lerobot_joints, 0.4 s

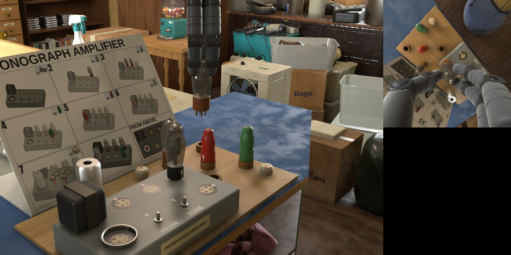R joints 131 28 -118 109 -70 33 39, 700 -104 270, -2 3 -100, -64 77 4, 16, tips 0 -19 176, 15 20 178, -15 19 177. Torso joints 629. Camera 245 540 458, 55 -75 -37, -80 -60 0
{"j1.pos": 131.5, "j2.pos": 28.2, "j3.pos": -118.0, "j4.pos": 109.5, "j5.pos": -70.3, "j6.pos": 33.1, "j7.pos": 38.7, "grip.pos": 11, "thumb_x.pos": 0.0, "thumb_y.pos": -19.0, "thumb_z.pos": 176.0, "index_x.pos": 15.2, "index_y.pos": 20.5, "index_z.pos": 177.7, "middle_x.pos": -15.2, "middle_y.pos": 19.0, "middle_z.pos": 177.2, "t1.pos": 629.3}

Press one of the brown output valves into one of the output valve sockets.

{"j1.pos": 129.5, "j2.pos": 20.1, "j3.pos": -115.3, "j4.pos": 103.4, "j5.pos": -69.7, "j6.pos": 34.8, "j7.pos": 41.9, "grip.pos": 1, "thumb_x.pos": 0.0, "thumb_y.pos": 9.0, "thumb_z.pos": 162.0, "index_x.pos": 15.2, "index_y.pos": -3.3, "index_z.pos": 168.0, "middle_x.pos": -15.2, "middle_y.pos": -2.3, "middle_z.pos": 168.7, "t1.pos": 630.0}
